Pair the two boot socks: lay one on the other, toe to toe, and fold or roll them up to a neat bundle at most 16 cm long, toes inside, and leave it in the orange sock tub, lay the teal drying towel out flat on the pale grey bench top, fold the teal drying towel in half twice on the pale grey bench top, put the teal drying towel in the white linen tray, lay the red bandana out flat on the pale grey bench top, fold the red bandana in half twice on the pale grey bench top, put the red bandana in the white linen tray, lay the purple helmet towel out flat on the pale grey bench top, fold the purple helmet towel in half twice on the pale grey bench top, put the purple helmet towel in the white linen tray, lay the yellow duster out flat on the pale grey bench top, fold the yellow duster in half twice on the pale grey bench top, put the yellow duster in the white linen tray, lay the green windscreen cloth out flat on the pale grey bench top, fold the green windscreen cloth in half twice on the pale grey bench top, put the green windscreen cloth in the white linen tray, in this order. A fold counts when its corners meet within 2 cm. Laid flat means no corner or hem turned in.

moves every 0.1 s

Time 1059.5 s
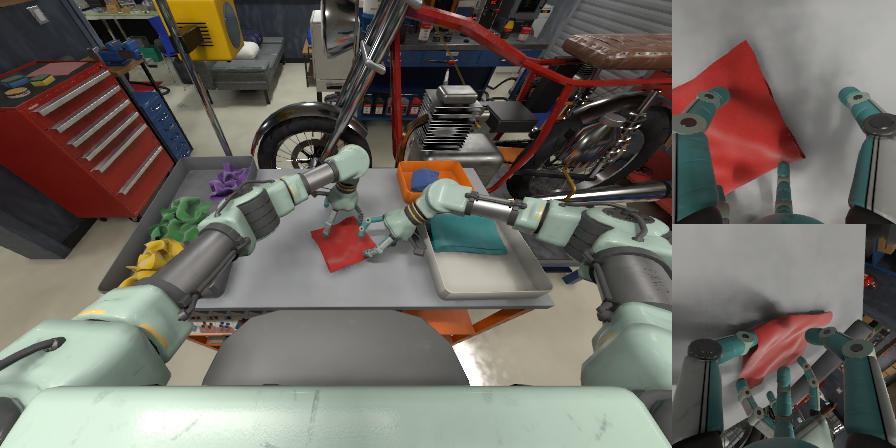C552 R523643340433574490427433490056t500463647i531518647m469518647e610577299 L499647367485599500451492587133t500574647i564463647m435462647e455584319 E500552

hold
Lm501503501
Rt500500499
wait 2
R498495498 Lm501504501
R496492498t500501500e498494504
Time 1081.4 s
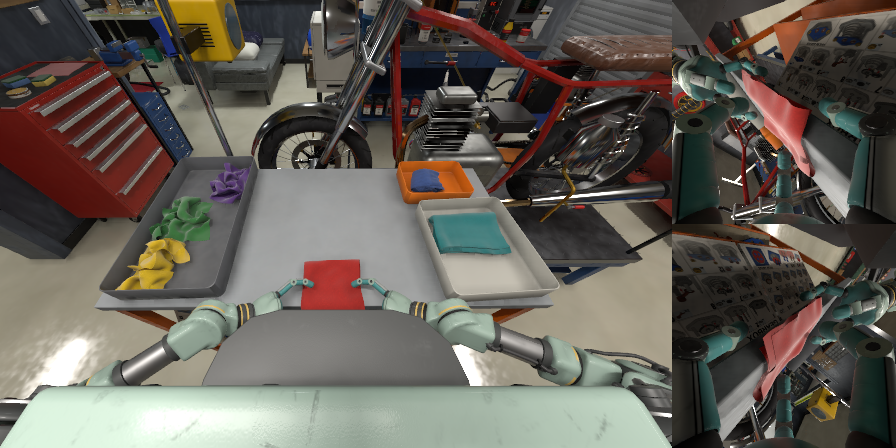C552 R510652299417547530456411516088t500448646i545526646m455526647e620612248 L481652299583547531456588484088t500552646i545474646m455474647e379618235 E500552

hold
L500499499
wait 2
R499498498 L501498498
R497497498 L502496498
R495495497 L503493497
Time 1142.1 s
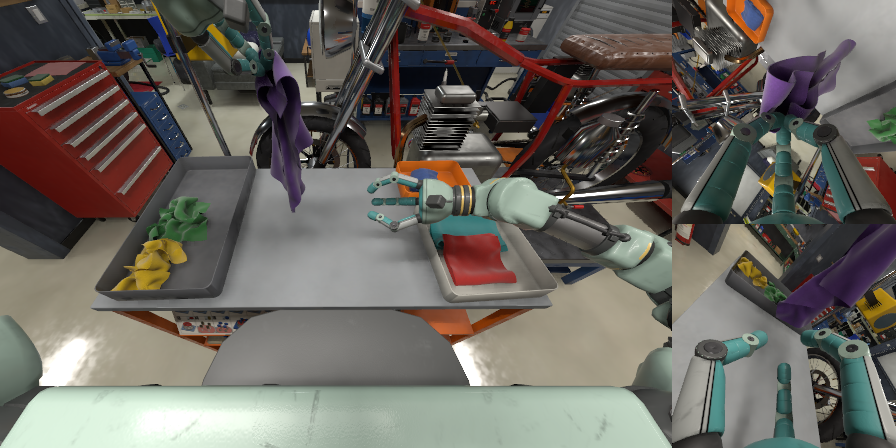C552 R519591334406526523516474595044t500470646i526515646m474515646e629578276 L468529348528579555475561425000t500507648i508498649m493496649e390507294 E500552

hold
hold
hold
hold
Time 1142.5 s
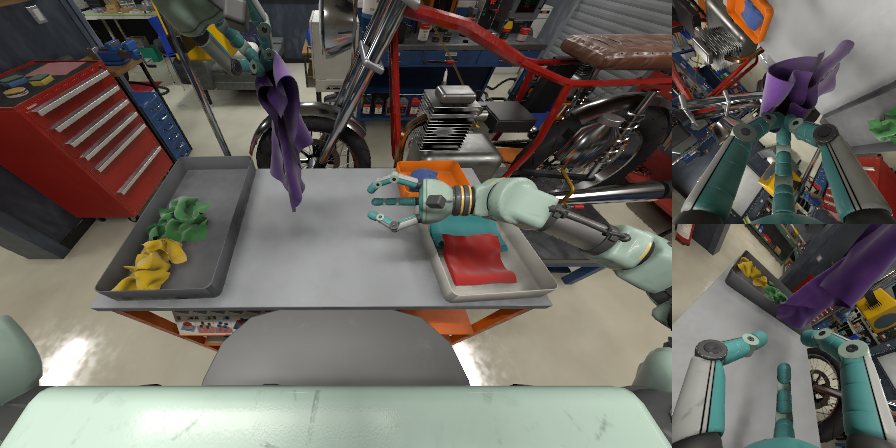C552 R519591334406526523516474595044t500470646i526515646m474515646e629578276 L468529348528579555475561425000t500507648i508498649m493496649e390507294 E500552

hold
hold
hold
hold
hold
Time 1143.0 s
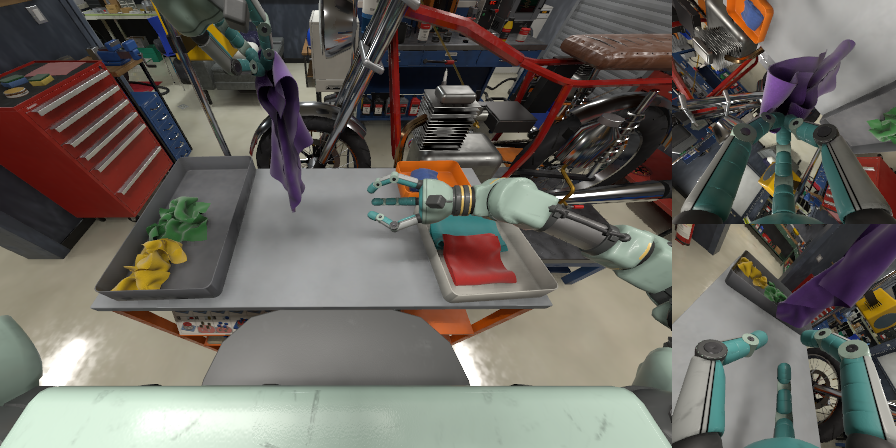C552 R519591334406526523516474595044t500470646i526515646m474515646e629578276 L468529348528579555475561425000t500507648i508498649m493496649e390507294 E500552

hold
hold
hold
hold
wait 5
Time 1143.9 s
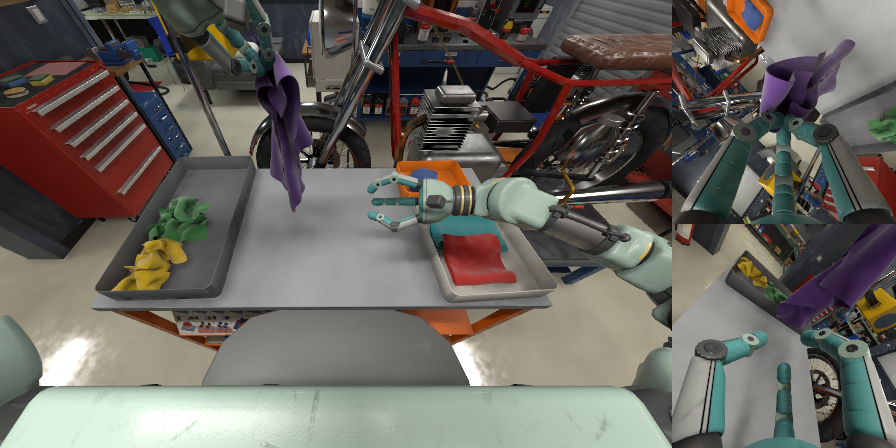C552 R519591334406526523516474595044t500470646i526515646m474515646e629578276 L468529348528579555475561425000t500507648i508498649m493496649e390507294 E500552

hold
hold
hold
hold
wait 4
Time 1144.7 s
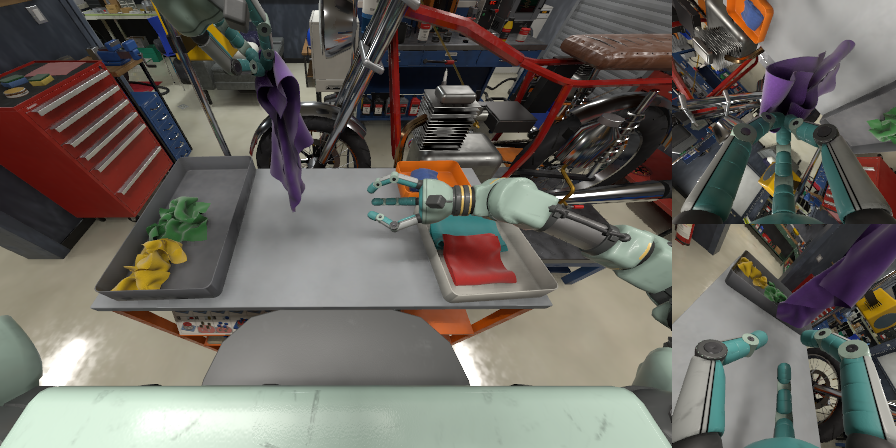C552 R519591334406526523516474595044t500470646i526515646m474515646e629578276 L468529348528579555475561425000t500507648i508498649m493496649e390507294 E500552

hold
hold
hold
hold
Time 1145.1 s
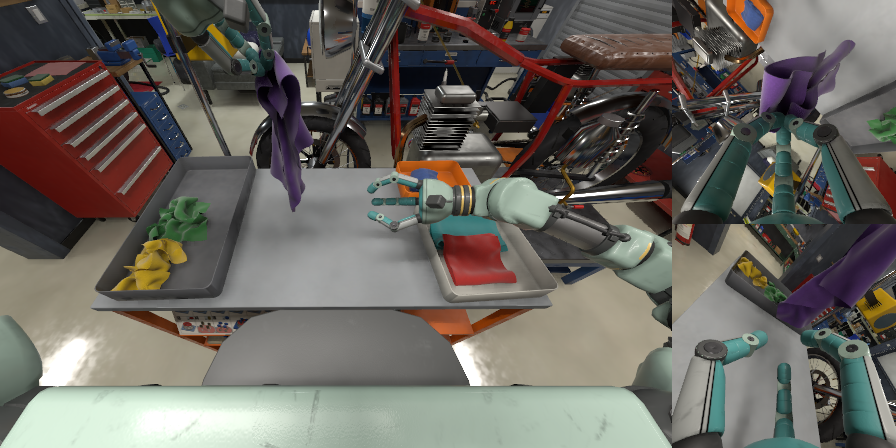C552 R519591334406526523516474595044t500470646i526515646m474515646e629578276 L468529348528579555475561425000t500507648i508498649m493496649e390507294 E500552

hold
hold
hold
hold
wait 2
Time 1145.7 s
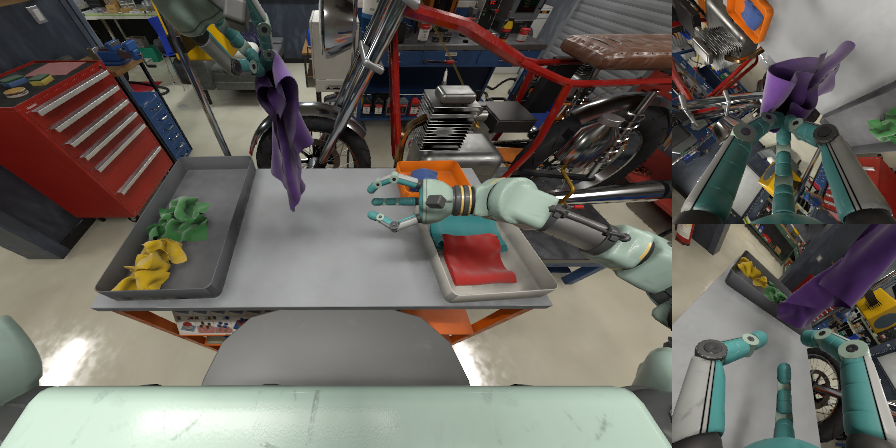C552 R519591334406526523516474595044t500470646i526515646m474515646e629578276 L468529348528579555475561425000t500507648i508498649m493496649e390507294 E500552

hold
hold
hold
hold
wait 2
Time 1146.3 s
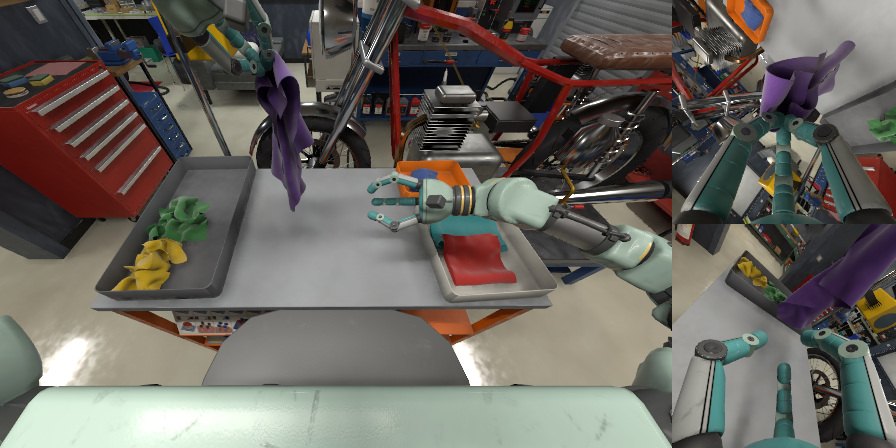C552 R519591334406526523516474595044t500470646i526515646m474515646e629578276 L468529348528579555475561425000t500507648i508498649m493496649e390507294 E500552

hold
hold
hold
hold
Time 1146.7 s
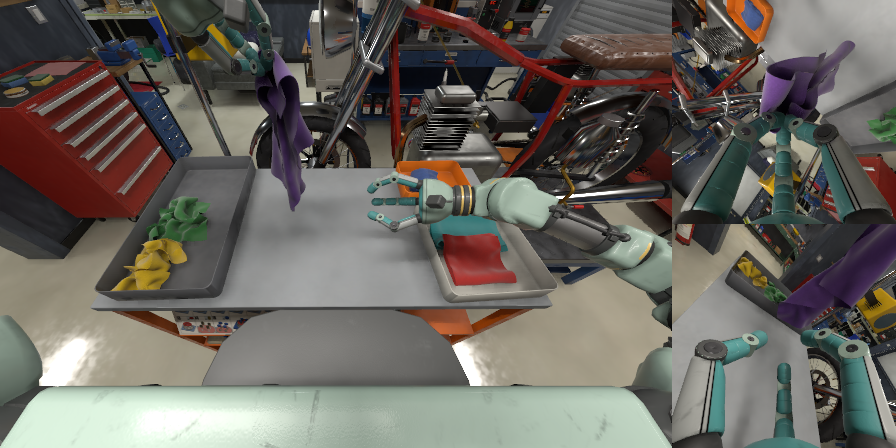C552 R519591334406526523516474595044t500470646i526515646m474515646e629578276 L468529348528579555475561425000t500507648i508499649m493496649e390507294 E500552

R497497501500502501500t500503500i497499500m502498500 L500499500500497499500
R495495502499504503500t500503499i497498499m503498499 L501499501500494499500
R491492504498507505500t500508498i490494497m510494497 L502498504500490498500
R489490505498509506500t500501500i498499500m502499500 L502498506500488498500
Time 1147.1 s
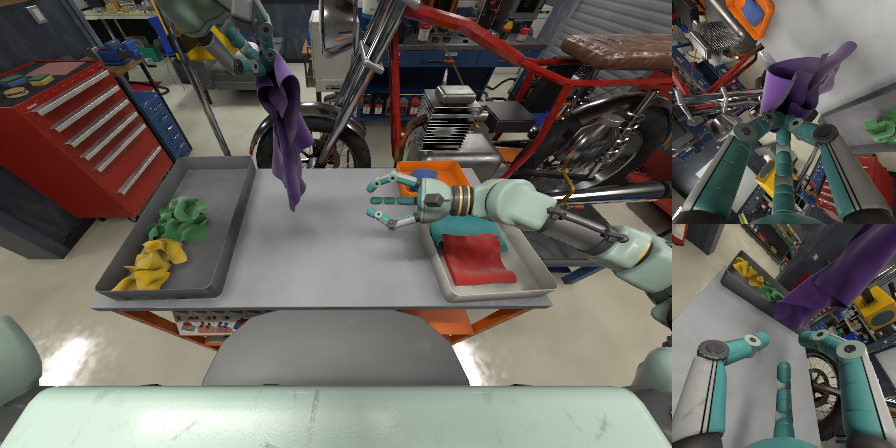C552 R519590335406524525519475595039t500473646i524514646m476514646e629577276 L469529349527579556479561424000t500507648i508499649m493496649e391506295 E500552

R487488507498510507500t500506498i492496497m507496497 L503498507499486497500
R487488507498511508500t500498502i503502502m497502502 L503499508499485497500
R488488506498510507500t500498501 L503499507500486497500
R489489503498508507500 L502499507500488498500
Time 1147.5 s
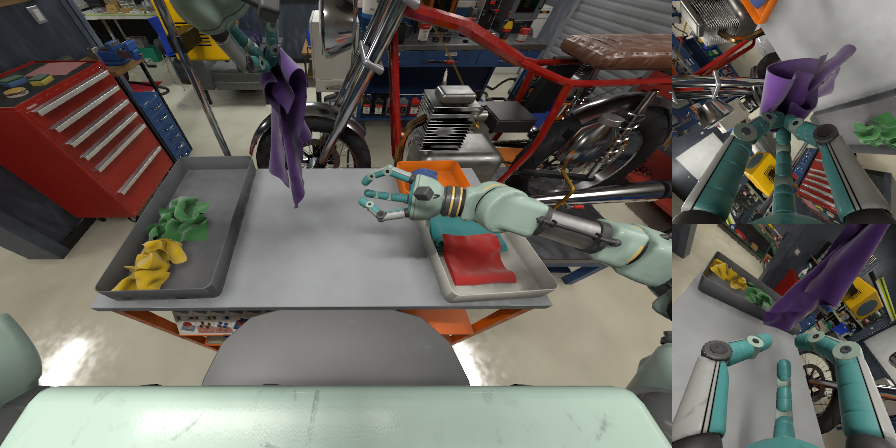C552 R515586338409517537533480592033t500475646i521512646m479512646e628574280 L470529352519578559494561421000t500507648i508499649m494496649e394502295 E500552

R489490502498507506500 L502499505500489498500
R488490503498507506500 L502499506500489498500
R487490506497509507500 L503499506500487498500
R487488507497511508500 L503498507500486497500
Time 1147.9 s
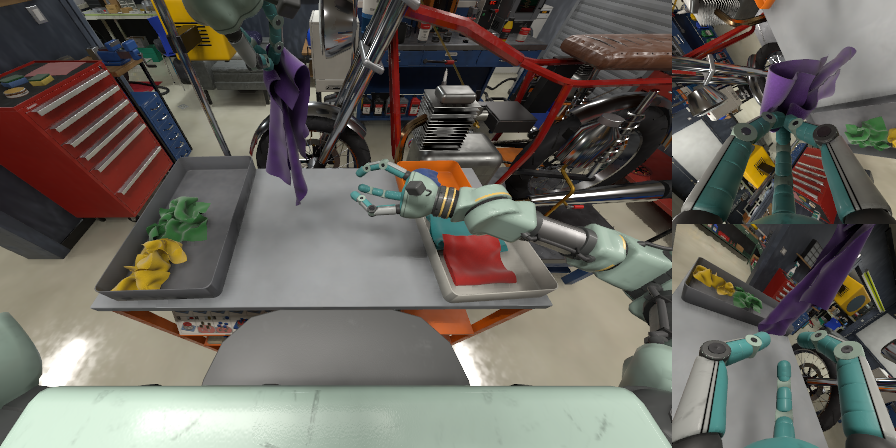C552 R511583340411512543541484590037t500474646i522513647m477513647e624583280 L470529354513578561506561421000t500507648i508499649m494495649e398499295 E500552

R487487508497512508500 L504498508500485497500
R488487508497512508500 L503498508499485497500
R487487508497511508500 L503498508499485497500
R487488508497511508500 L503498508499485497500
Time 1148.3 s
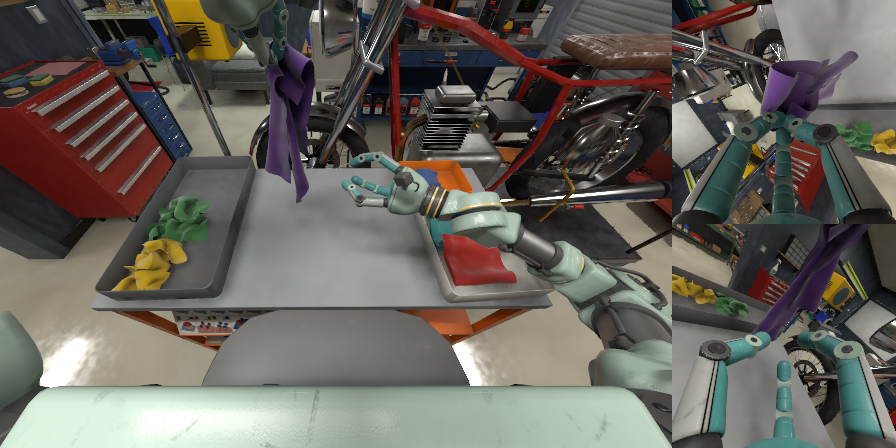C552 R507579343416506554553492584037t500474646i523513647m477513647e615599281 L471529357506579562521559422000t500507648i509500649m494495649e404495295 E500552

R486488507498511508500 L503499508500485497500
R488489506498510507500 L502499506500487498500
R491491505498508506500 L501498504500490498500t500479486i468511476
L500499502500494499500i468510476m519521479
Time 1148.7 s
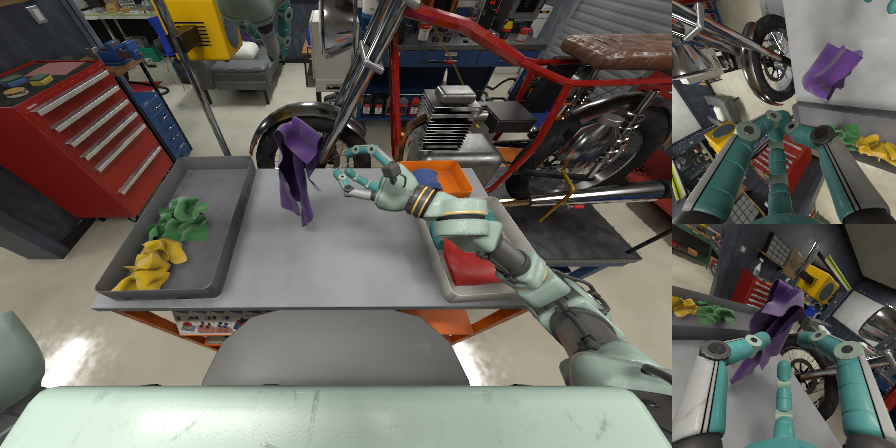C552 R504576345421501562562498579037t500474646i523513647m477513647e604610282 L472529360499579562533558426000t500501645i508505647m508493643e409492296 E500552

Lm514520483
Li472502481m510519486
Lt500508504i501485504m482504508
hold
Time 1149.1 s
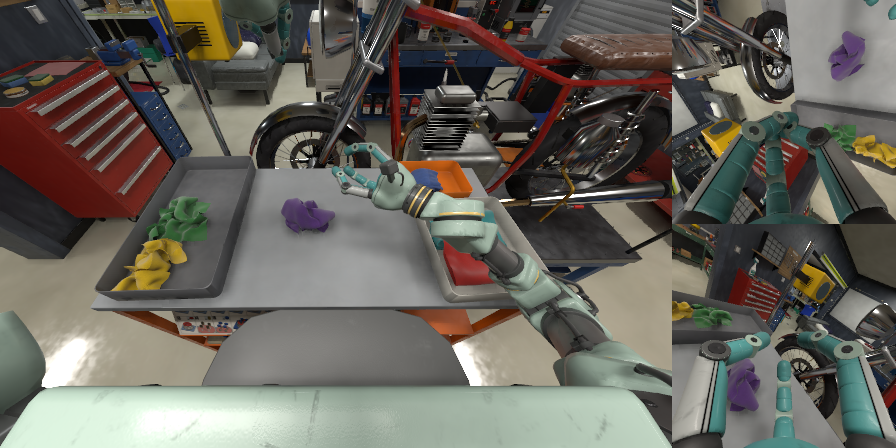C552 R503575346423500564564500577037t500474646i523513647m477513647e602611282 L472529361497579561537558427007t500495643i505512644m515493639e410492296 E500552

hold
hold
hold
Li493488501
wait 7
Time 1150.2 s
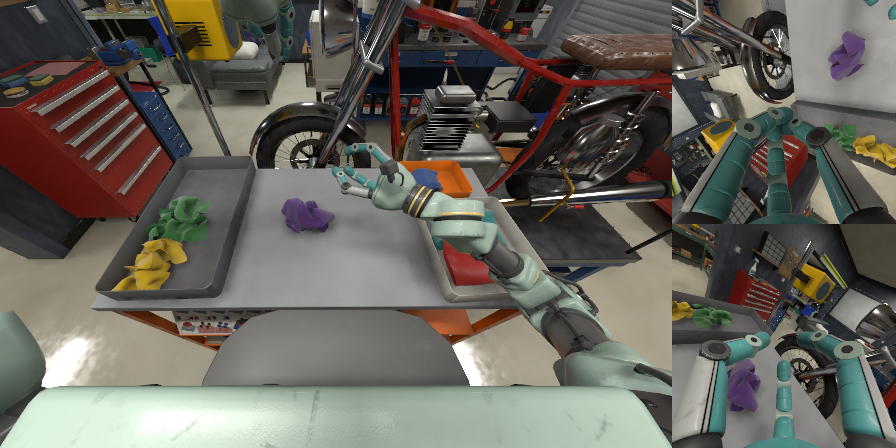C552 R503576346423500564564500577037t500474646i523513647m477513647e602611282 L472529361497579561537558427003t500500645i511509647m512494640e410492296 E500552

hold
hold
hold
hold
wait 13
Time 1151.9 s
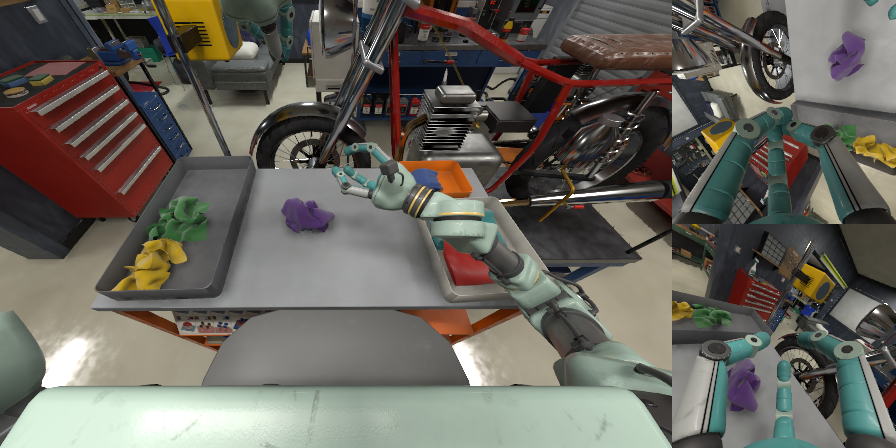C552 R503576346423500564564500577037t500474646i523513647m477513647e602611282 L472529360497579561537558427002t500501645i511509647m510494641e410492296 E500552

hold
hold
Lt500502501i491490499m488505505
Lt500501500i489491498m489506504
Lt500499500i487492497m491507503
Lt500497498i484494495m494509501
Lt500496498i482495494m496510500
Lt500498499i485494496m493508502
hold
Lt500502501i490491499m489506505
Lt500504502i493489500m486504506
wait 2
Li492490500
hold
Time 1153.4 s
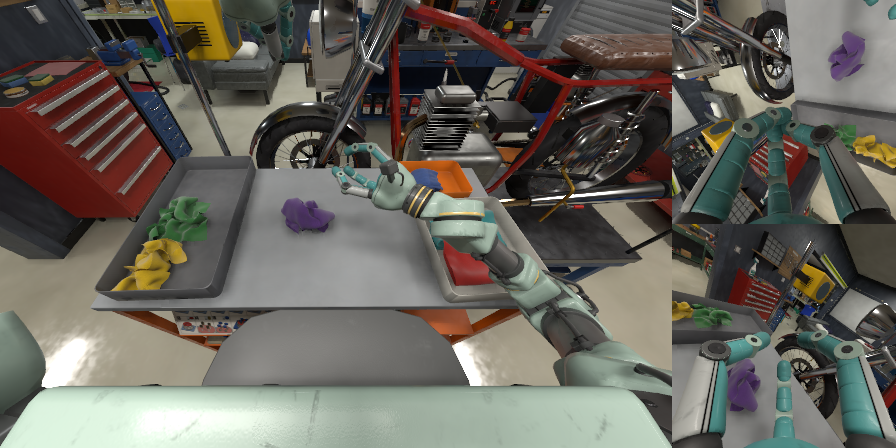C552 R503576346423500564564500577037t500474646i523513647m477513647e602611282 L472529361497579561537558427002t500501645i511508646m510493641e410492296 E500552

Lt500500499i487493498m491507503
Lt500499499i486494496m493508502
Lt500497498i484494495m494509501
Lt500495497i481496493m497510499
Li481496493
Lt500495497
Lt500496498i483495494m496510500
Lt500498499i485494496m493508502
Lt500500501i488492498m490507504
Lt500504502i493489500m486504506
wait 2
Li492490500
Lt500501500i488492498m491507503
Lt500497498i484495495m495509500
Lt500495497i482496493m497510499
